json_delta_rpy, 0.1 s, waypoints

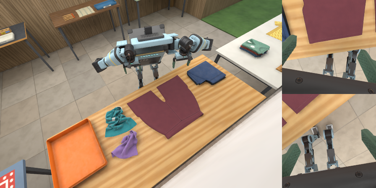R 393 -179 1089, 0 0 -100, 0 -100 0, 110. L 436 217 1110, 0 0 -100, 0 -100 0, 110. Base. Camera 1182 -159 1874, -57 1 -82, 14 99 -8

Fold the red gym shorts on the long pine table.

{"right": {"position": {"x": -0.3, "y": -1.0, "z": 0.0}}, "left": {"position": {"x": -0.3, "y": -1.0, "z": 0.3}}, "base": {"forward": -1.9, "left": 29.8, "turn_left": -0.7}}
